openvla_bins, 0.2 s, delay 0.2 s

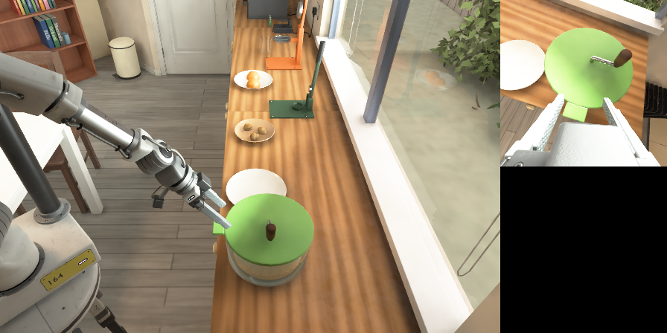R -69 120 896, 57 58 59, 22 58 -78, 68. Camera 1786, 0 -75 -66

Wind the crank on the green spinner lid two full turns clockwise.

133 124 122 121 111 123 216
